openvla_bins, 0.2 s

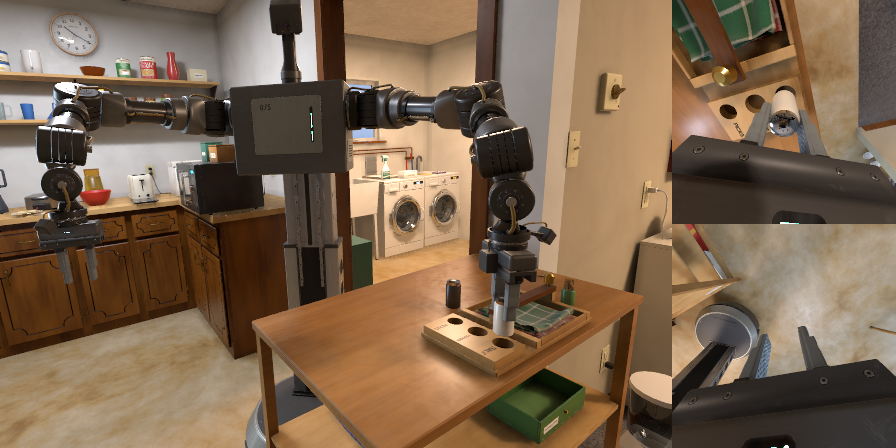R -574 117 839, 4 98 21, -94 12 -33, 38. L 312 158 692, 4 97 22, 6 22 -97, 35. Base. Camera 1273, -4 -98 -21

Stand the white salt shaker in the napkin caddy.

128 128 128 128 128 128 88 127 135 128 128 128 128 1 128 128 128
